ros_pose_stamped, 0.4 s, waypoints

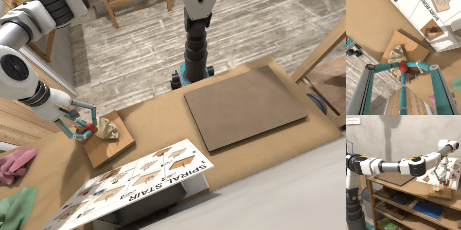R 578 -527 140, 0 0 -100, 44 -90 0, 21, tips 0 -18 199, 15 9 199, -14 8 199. Base. Camera 828 -222 621, -44 -2 -90, 16 98 -10
pose: {position: {x: 0.5782, y: -0.5271, z: 0.1397}, orientation: {x: 0.974, y: 0.225, z: -0.002, w: 0.000}}
gripper: {position: 0.0215}
thumb: {thumb_x: 0.0000, thumb_y: -0.0175, thumb_z: 0.1993}
index: {index_x: 0.0153, index_y: 0.0090, index_z: 0.1992}
middle: {middle_x: -0.0139, middle_y: 0.0082, middle_z: 0.1990}
base: {forward: 0.0000, left: 0.0000, turn_left: 0.000}

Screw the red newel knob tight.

pose: {position: {x: 0.5787, y: -0.5263, z: 0.1357}, orientation: {x: 0.998, y: -0.063, z: -0.001, w: 0.000}}
gripper: {position: 0.0057}
thumb: {thumb_x: 0.0000, thumb_y: -0.0012, thumb_z: 0.1942}
index: {index_x: -0.0044, index_y: -0.0027, index_z: 0.1916}
middle: {middle_x: 0.0046, middle_y: -0.0032, middle_z: 0.1914}
base: {forward: 0.0001, left: 0.0001, turn_left: 0.000}
